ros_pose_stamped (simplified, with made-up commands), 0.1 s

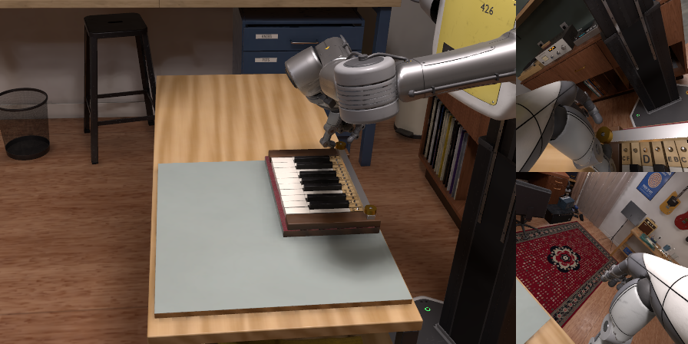R 595 -320 592, 0 0 -100, 100 0 0, 104, tips 9 -10 133, 25 112 135, 7 113 135, -11 113 131. L 313 -165 64, 0 0 -100, 98 19 0, 21, tips 16 -26 122, 19 -77 123, 7 -48 75, -11 -44 67. Camera 1038 1061 810, -33 -79 -51, -93 37 3
right_pose: {position: {x: 0.5947, y: -0.3200, z: 0.5924}, orientation: {x: -0.707, y: -0.707, z: 0.000, w: 0.002}}
right_gripper: {position: 0.1037}
right_thumb: {thumb_x: 0.0088, thumb_y: -0.0099, thumb_z: 0.1331}
right_index: {index_x: 0.0249, index_y: 0.1122, index_z: 0.1349}
right_middle: {middle_x: 0.0065, middle_y: 0.1127, middle_z: 0.1353}
right_ring: {ring_x: -0.0114, ring_y: 0.1131, ring_z: 0.1313}
left_pose: {position: {x: 0.3130, y: -0.1654, z: 0.0640}, orientation: {x: -0.636, y: -0.772, z: 0.001, w: 0.001}}
left_gripper: {position: 0.0206}
left_thumb: {thumb_x: 0.0156, thumb_y: -0.0256, thumb_z: 0.1221}
left_index: {index_x: 0.0187, index_y: -0.0769, index_z: 0.1235}
left_middle: {middle_x: 0.0069, middle_y: -0.0478, middle_z: 0.0750}
left_ring: {ring_x: -0.0106, ring_y: -0.0436, ring_z: 0.0674}

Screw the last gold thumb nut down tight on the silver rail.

right_pose: {position: {x: 0.5954, y: -0.3182, z: 0.5923}, orientation: {x: -0.707, y: -0.707, z: 0.000, w: 0.002}}
left_pose: {position: {x: 0.3135, y: -0.1643, z: 0.0639}, orientation: {x: -0.636, y: -0.772, z: 0.003, w: 0.001}}
left_gripper: {position: 0.0199}
left_thumb: {thumb_x: 0.0159, thumb_y: -0.0259, thumb_z: 0.1221}
left_index: {index_x: 0.0176, index_y: -0.0754, index_z: 0.1235}
left_middle: {middle_x: 0.0069, middle_y: -0.0476, middle_z: 0.0793}
left_ring: {ring_x: -0.0107, ring_y: -0.0435, ring_z: 0.0698}
